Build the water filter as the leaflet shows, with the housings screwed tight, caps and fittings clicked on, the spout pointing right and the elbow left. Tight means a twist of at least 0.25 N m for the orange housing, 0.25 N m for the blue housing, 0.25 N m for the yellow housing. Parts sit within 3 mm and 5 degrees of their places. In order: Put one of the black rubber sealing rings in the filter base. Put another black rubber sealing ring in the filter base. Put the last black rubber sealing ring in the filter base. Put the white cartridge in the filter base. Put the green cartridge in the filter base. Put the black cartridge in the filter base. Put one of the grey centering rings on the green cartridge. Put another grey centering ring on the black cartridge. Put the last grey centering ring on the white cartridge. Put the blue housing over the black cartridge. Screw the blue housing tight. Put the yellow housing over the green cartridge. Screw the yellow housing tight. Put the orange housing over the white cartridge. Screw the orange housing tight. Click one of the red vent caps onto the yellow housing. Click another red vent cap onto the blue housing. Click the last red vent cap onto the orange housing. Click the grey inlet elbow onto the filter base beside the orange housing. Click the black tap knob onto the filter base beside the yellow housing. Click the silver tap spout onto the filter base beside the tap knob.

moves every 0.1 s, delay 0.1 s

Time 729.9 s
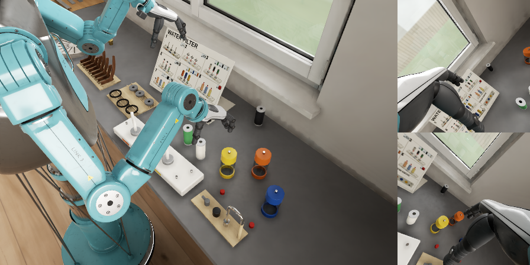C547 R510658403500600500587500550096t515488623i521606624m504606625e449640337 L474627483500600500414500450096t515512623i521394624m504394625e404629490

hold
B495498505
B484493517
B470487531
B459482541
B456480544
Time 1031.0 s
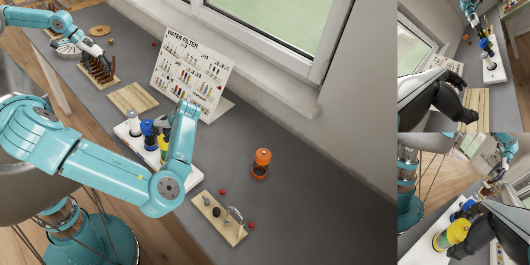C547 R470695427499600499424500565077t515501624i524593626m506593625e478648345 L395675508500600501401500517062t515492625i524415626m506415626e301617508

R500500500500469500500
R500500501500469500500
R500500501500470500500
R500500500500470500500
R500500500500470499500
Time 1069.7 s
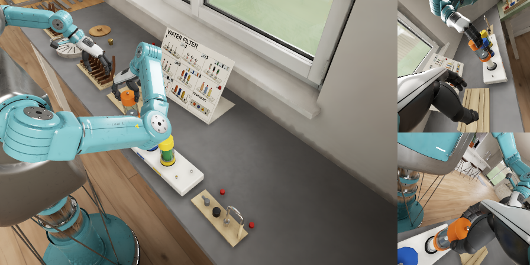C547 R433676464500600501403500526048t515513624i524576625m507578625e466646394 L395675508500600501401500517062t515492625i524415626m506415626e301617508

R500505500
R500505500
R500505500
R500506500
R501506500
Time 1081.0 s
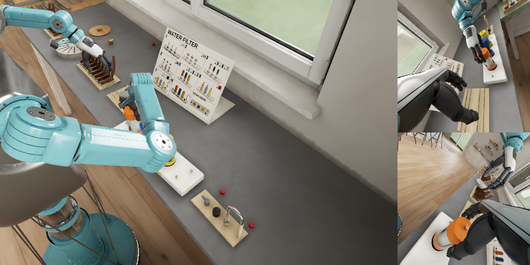C547 R433694465501600500433501574077t515501624i524593626m507593626e471652381 L395675508500600501401500517062t515492625i524415626m506415626e301617508

R500500500500470500500
R500500500500470500500
R499500500500470500500
R499500500500471500500
R500500500499471500500
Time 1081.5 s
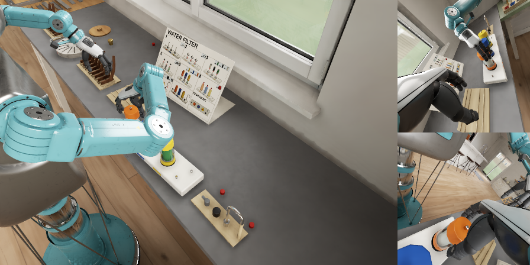C547 R433694465500600500404500529077t515501624i524593626m507593626e468647392 L395675508500600501401500517062t515492625i524415626m506415626e301617508

R500500500500471499500
R500500500500470499500
R500500500500470500500
R500500500500475500500e485484523
R499500500500482499500
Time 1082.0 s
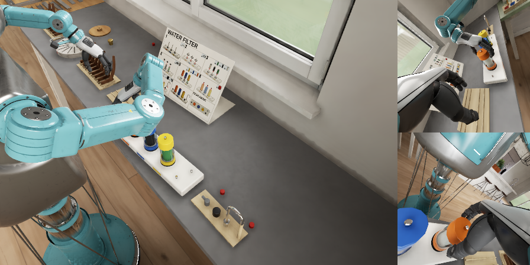C547 R433694465500600500402500480077t515501624i524593626m507593626e460641405 L395675508500600501401500517062t515492625i524415626m506415626e301617508

R500500500500489499500e494489511
hold
R501500500500499500500
hold
hold
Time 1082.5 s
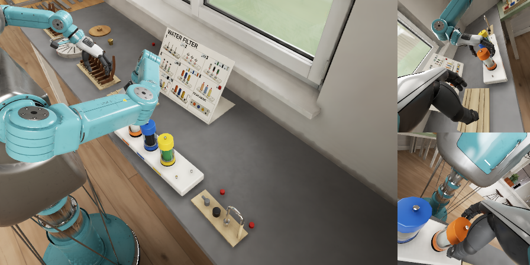C547 R433695465500600500409500458077t515501624i524593626m507593626e457637410 L395675508500600501401500517062t515492625i524415626m506415626e301617508

Rt500502500i500499500m500497500
Rt500508500i500493500m500492500
Rt500511500i500489500m500488500
Rt500511500i500489500m500488500
Rt500510500i500489500m500488500
Rt500498500i500488500m500488500
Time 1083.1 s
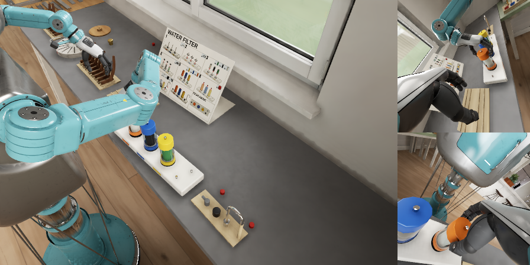C547 R433695465500600500409500458055t515511625i524582626m507580626e457637410 L395675508500600501401500517062t515492625i524415626m506415626e301617508

Ri500488500m500500499
Rt500505499i499499499m500497498
Rt501519498i499497499m499494498
Rt502529496i498492498m499489498
Rt502528495i499489498m499488497
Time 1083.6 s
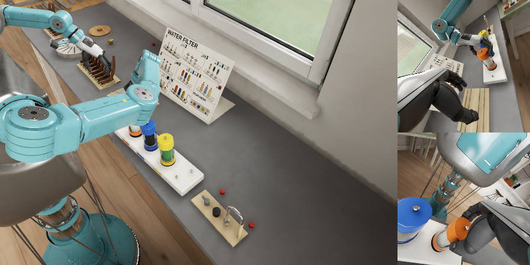C547 R433695465500600500409500458051t515512624i524578626m506578625e457637410 L395675508500600501401500517062t515492625i524415626m506415626e301617508

Rt502528495i499486497m500484496
hold
Rt501527495
Rt501528494
hold
R500500500500504500500
R500501500500512500500
R499502501500517500500
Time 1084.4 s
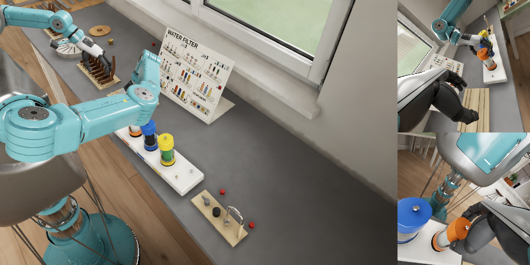C547 R433695465500600500409500458049t515512624i525577625m507577625e458637409 L395675508500600501401500517062t515492625i524415626m506415626e301617508

R500502501500519500500
R500502501500519500500
R500502501500520500500
R500502501500520500500
R500502501500520500500
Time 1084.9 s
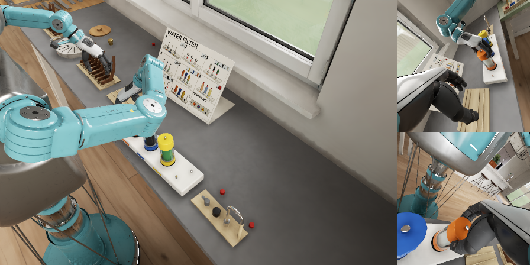C547 R433695465501600500400501492049t515512624i525576625m507577625e464641401 L395675508500600501401500517062t515492625i524415626m506415626e301617508

R500502501500519500500
R500502501500519500500
R500502501500520500500
R500502501500520500500
R500502501500519500500
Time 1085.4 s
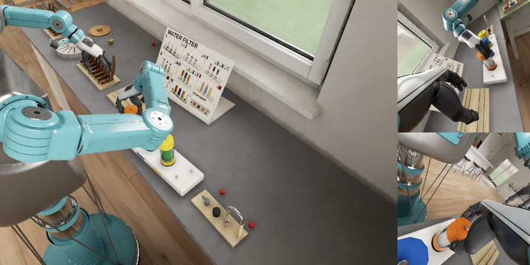C547 R433695465501600500404501527049t515512624i525576625m507577625e469645393 L395675508500600501401500517062t515492625i524415626m506415626e301617508

R500502501500519500500
R500502501500520500500
R500502501500520500500
R500502501500519500500
R500503501500519500500
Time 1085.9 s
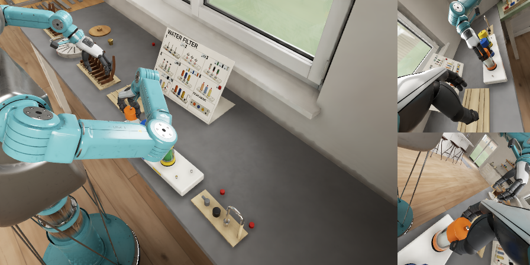C547 R433695465500600500419501559049t515512624i525576625m507577625e471648385 L395675508500600501401500517062t515492625i524415626m506415626e301617508

R500502501500519500500
R500502501500520500500
R500503501500520500500
R500502501500519499500
R500502501500519499500
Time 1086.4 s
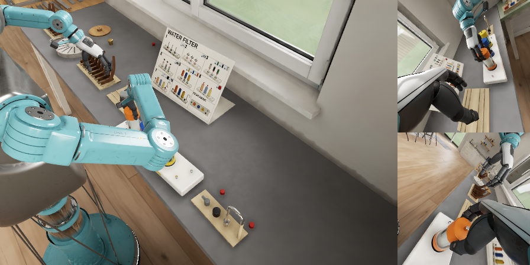C547 R433695465500600500445500583049t515512624i525576625m507576625e472650380 L395675508500600501401500517062t515492625i524415626m506415626e301617508

R500502501500520500500
R500503501500520500500
R500503501500519500500
R500502501500519500500
R500502501500520500500
